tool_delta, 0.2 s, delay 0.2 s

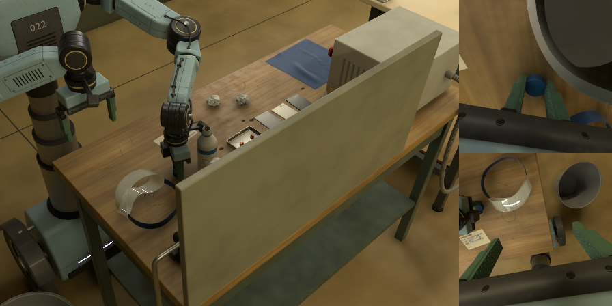R -320 821 968, 0 100 0, -75 0 -66, 110. L -131 1093 1091, -1 100 0, 34 0 -94, 28. Camera 1108, 1 68 73, 100 -2 0

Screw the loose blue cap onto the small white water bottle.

R500500500 L500500482500500500472
